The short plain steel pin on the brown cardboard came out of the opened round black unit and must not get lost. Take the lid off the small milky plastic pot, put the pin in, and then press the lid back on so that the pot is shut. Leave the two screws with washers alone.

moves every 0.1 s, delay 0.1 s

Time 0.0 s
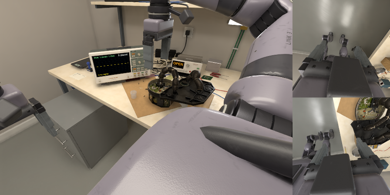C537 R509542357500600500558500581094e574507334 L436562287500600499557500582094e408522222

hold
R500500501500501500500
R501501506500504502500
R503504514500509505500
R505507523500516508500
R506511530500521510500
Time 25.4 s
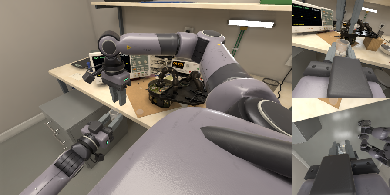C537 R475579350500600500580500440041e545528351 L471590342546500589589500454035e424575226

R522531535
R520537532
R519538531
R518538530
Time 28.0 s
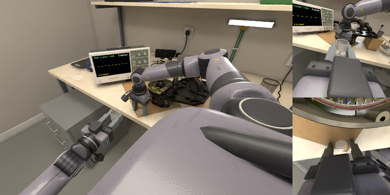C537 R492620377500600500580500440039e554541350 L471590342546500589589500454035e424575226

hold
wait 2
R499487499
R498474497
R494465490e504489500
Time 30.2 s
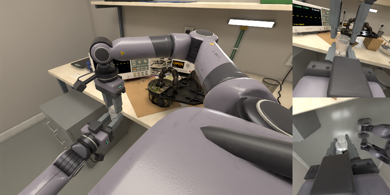C537 R469581341500600500580500440039e540528351 L471590342546500589589500454035e424575226

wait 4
R500500499
R500501499
R500502499
R500504499
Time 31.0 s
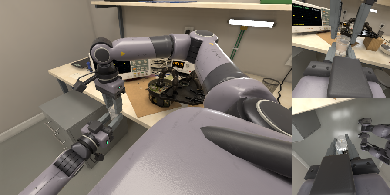C537 R469581341500600500580500440039e540528352 L471590342546500589589500454035e424575226

R500504499
R500505500
R500506500
R500507500
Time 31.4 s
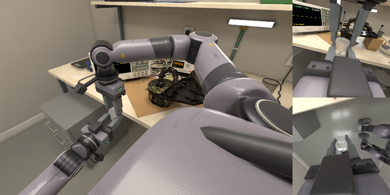C537 R469583341500600500580500440039e540528352 L471590342546500589589500454035e424575226

R500509500
R500510500
R501509500
hold
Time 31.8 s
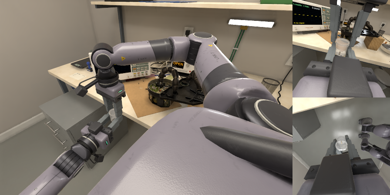C537 R469585341500600500580500440039e540529352 L471592342546501589589501454035e424575226

hold
R501503500
R501500500
R501499500
R500499500
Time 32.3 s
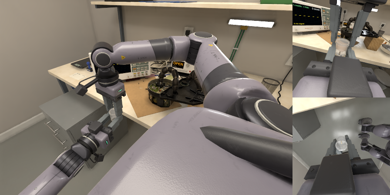C537 R469584341500600500580500440039e540529352 L471590342546500589589501454035e424575226

R500500500
R499500500
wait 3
R500499500
R500497500
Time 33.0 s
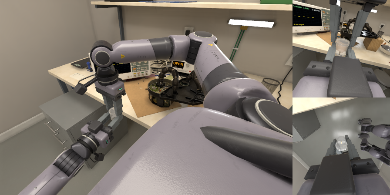C537 R469583341500600500580500440039e540529352 L471590342546500589589500454035e424575226

hold
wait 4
R499500500 L499503500499500500525
R499501500
hold
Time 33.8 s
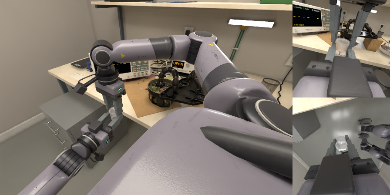C537 R469583341500600500580500440039e540529352 L471589342546499589589500454035e424575226

L500502500
hold
hold
hold
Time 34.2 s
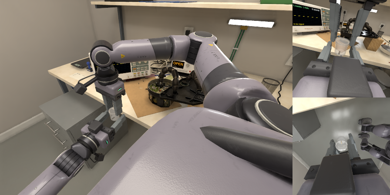C537 R469583341500600500580500440039e540529352 L471590342546500589589500454060e424575226

hold
R507501513 L493500487
R512502528 L487500474
R513506540 L482500467
R510511546 L483499467
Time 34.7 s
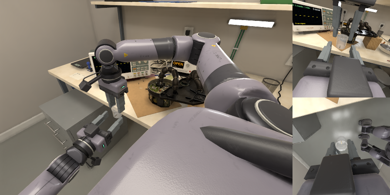C537 R472583346500600500580500440039e543530351 L468590337546500589589500454060e419576221

R508514550 L486500472
R506515550e500501500 L490500480
R506516550 L495500489
R505515551 L498500496501500500500
